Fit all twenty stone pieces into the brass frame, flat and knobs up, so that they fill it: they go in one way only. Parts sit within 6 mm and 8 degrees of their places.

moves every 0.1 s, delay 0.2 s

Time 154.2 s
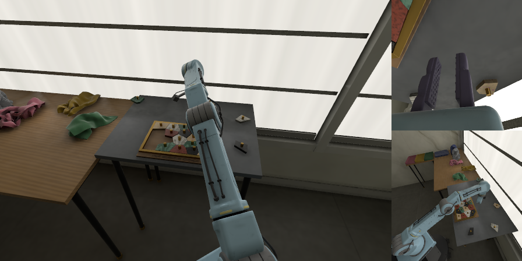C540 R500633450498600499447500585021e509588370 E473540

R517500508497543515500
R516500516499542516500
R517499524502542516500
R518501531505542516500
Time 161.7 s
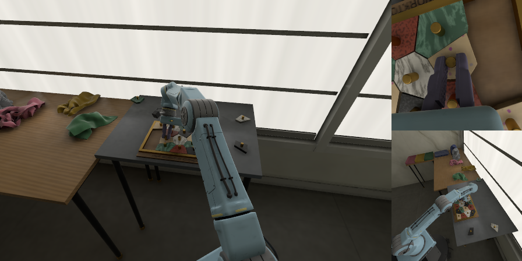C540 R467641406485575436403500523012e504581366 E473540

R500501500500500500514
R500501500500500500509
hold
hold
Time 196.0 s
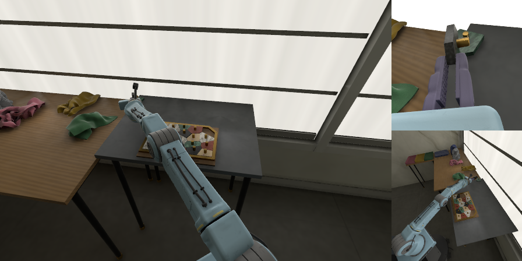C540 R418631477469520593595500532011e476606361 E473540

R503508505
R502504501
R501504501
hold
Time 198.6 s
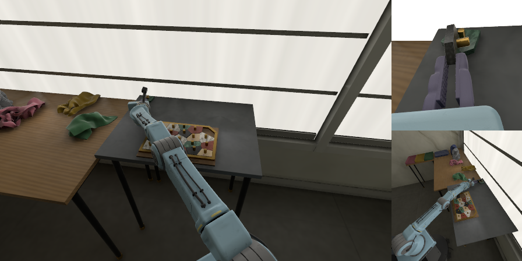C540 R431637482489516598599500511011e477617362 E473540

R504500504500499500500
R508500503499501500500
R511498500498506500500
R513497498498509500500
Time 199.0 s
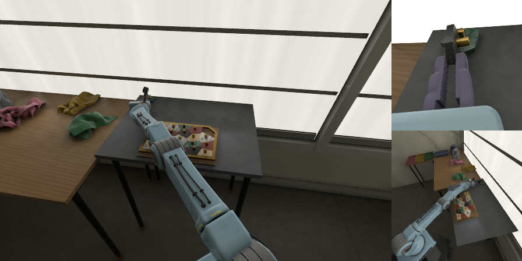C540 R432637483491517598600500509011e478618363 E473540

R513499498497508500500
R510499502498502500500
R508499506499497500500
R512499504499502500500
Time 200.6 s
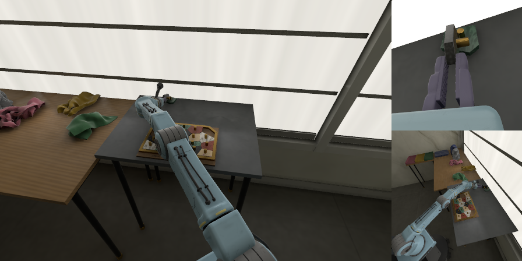C540 R458635482527531591596500472011e482607364 E473540

R520498491500514500500
R518501489500514500500
R518501488501513500500
R518499487501513500500
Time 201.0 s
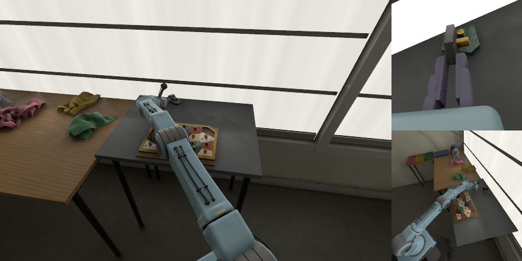C540 R466635479544532584589500454011e482608364 E473540

R517500486500513500500
R515500485499513500500
R515500485500512499500
R515500484500509499500e503480497
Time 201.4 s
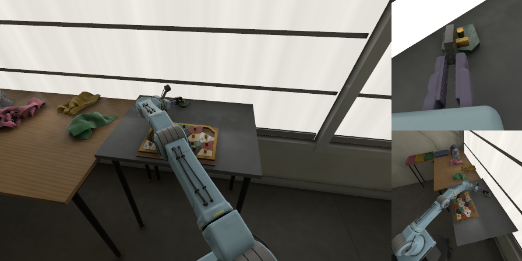C540 R473635474557531576580501439011e481606363 E473540

R516499483500506500500
R511498488
hold
hold
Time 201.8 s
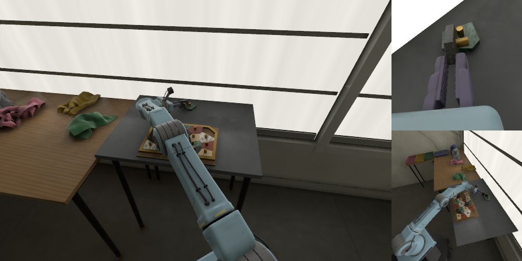C540 R480635467567531567570500429011e481598362 E473540

hold
R507500492500501500500
R512500486500502500500
R506495492
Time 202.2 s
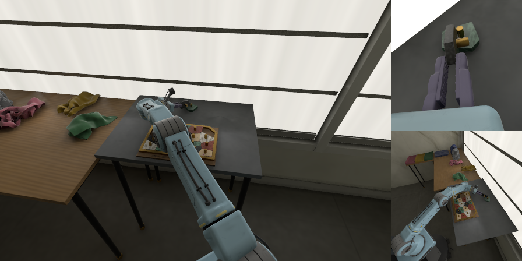C540 R481635466568531567570500429011e482596362 E473540

R495493504
R490490510
R490489511
R490489512
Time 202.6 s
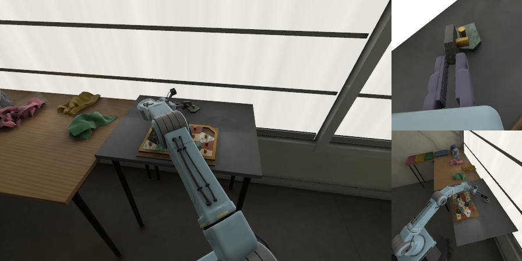C540 R483634463569531565569500427011e482591361 E473540

R490490511
R494493507
hold
hold
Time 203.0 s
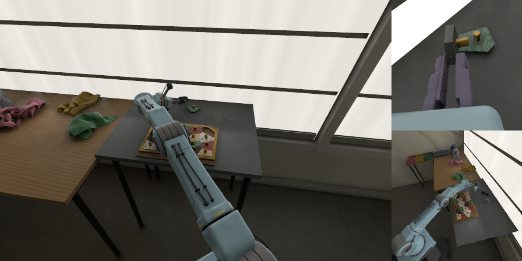C540 R478629468569532565569500427011e481604363 E473540

hold
R512497495501503499500
R525494490501508499500
R536493489501512499500
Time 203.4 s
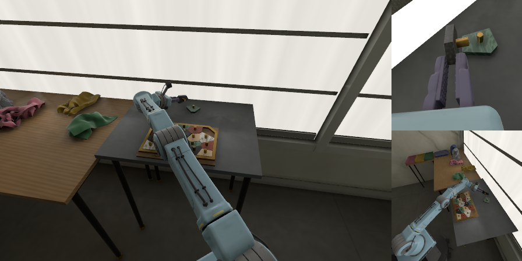C540 R478629469569531565569500427011e481607363 E473540

R542498491501515499500
R546500491501516499500
R545502491500516498500
R538504492500514498500
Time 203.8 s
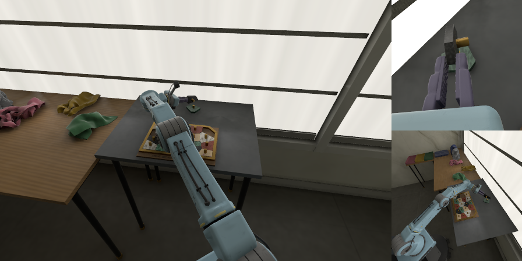C540 R492627465579529554556500417011e484598364 E473540

R529507494501510499500
R516521496501506499500
R507535498
R502528500
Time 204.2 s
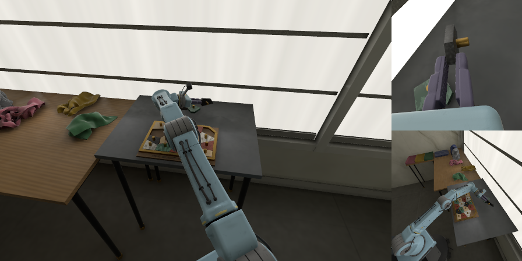C540 R510629461589527536537501407011e490602367 E473540

R501509499
hold
hold
hold
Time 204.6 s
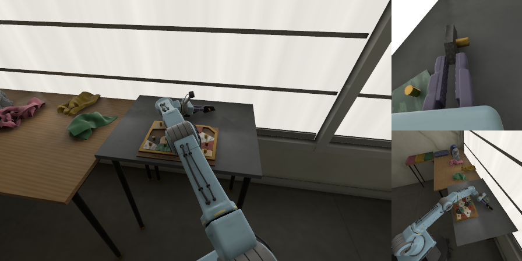C540 R511638461590527535536500407011e490606368 E473540

R500501500
R500504500
R500505500
R499504500
R499502500
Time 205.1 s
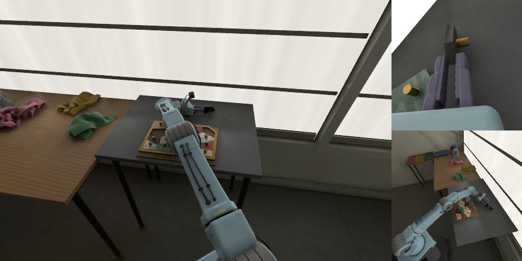C540 R511639461590527535536500407011e490606368 E473540

R500502500
hold
hold
hold
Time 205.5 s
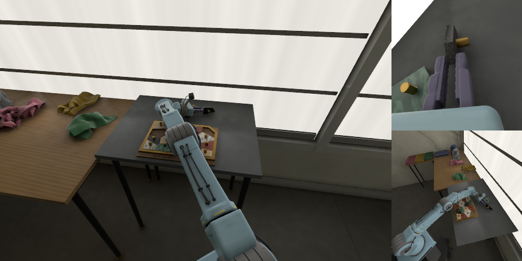C540 R510641461590527535536500407011e490607368 E473540

R500500500500500500514
R500500500500500500510
hold
hold
hold
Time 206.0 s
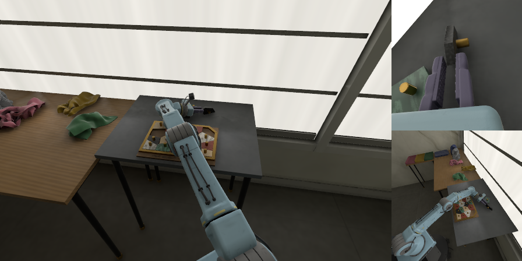C540 R511641461590527535536500407019e490607368 E473540

hold
R499500499
R497498497
R492494494
R484489492
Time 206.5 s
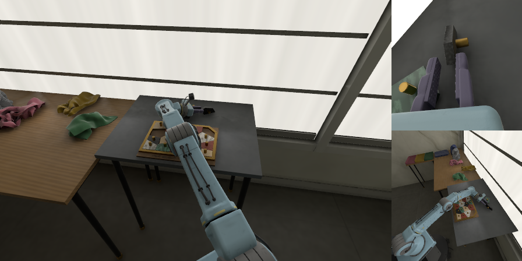C540 R510641461590527535536500407021e490607368 E473540

R487483488499505504500
R500477482497513511500
R514478474495521520500
R520487465495528529500
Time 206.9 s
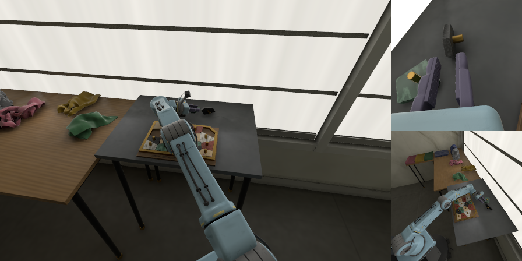C540 R506635456590531530531500405021e487603366 E473540

R518495463497531533500
R514497467499533534500e540473505
R509498476502534535500e545479505
R507498487506533535500e546481506
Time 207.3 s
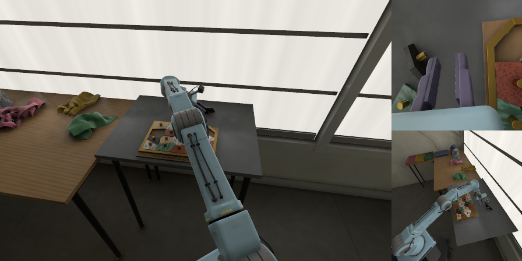C540 R513630442573567493491500400021e496592367 E473540

R503500499509533535500
R502500511512533534500
R502500524515532532500
R502501536518532530500
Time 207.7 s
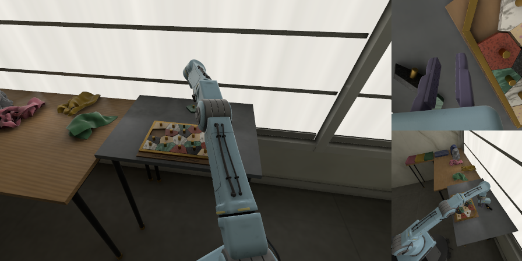C540 R515630439515597479442491419021e520582369 E473540

R504503537518528525500
R506503529517522519500
R506500521516518515500
R506501518515517514500
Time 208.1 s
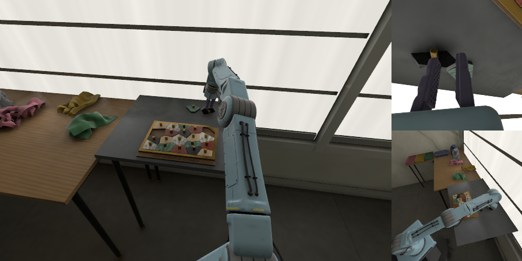C540 R516631452478597502421483442021e533582369 E473540

R506502512514517512500
R507501505514516512500
R505508501511512510500
R504522500506508507500
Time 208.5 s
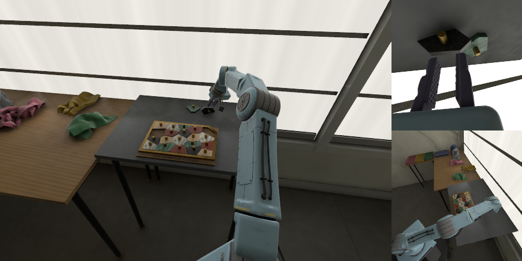C540 R518631458464588530412478458021e546573364 E473540

R501523500503504504500
R500510500501501502500
R500501500
hold
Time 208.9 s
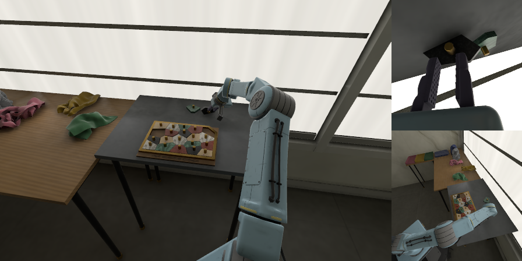C540 R519638458459582541410473465021e554570361 E473540

hold
R499504502500501500500
R496510505
R495513507501501500500
R496512507
